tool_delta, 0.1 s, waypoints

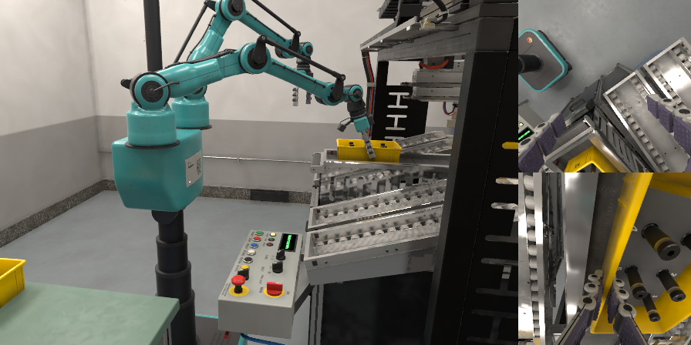R 452 335 1505, 39 92 7, 17 -15 97, 6. L 209 183 1877, 0 100 -1, 57 0 82, 116. Camera 1404, 0 27 96, 100 -1 0

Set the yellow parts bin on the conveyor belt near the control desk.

R500500499499500501516 L500500499500500500500
